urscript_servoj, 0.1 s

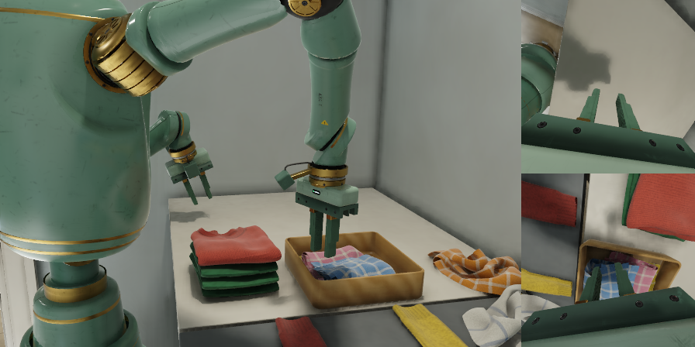R joints -35 118 0 122 100 -49 56, 332 -403 892, -2 1 -100, -1 100 1, 25. L joints 9 7 -37 128 48 -139 -19, 360 92 862, 35 -2 -94, 89 -30 34, 30. Torso joints 346. Base. Camera -233 -977 1222, 58 78 -24, 81 -59 1
servoj([-0.6048, 2.0547, 0.0016, 2.1293, 1.7456, -0.8611, 0.9770]) # right
rq_move(196) # right
servoj([0.1500, 0.1172, -0.6470, 2.2299, 0.8304, -2.4226, -0.3294]) # left
rq_move(185) # left
set_torso([0.346])
set_base([0.000, 0.000, 0.0000])

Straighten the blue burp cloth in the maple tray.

servoj([-0.5874, 2.0154, 0.0098, 2.1318, 1.7641, -0.9002, 0.8318]) # right
set_base([0.000, 0.000, -0.0001])
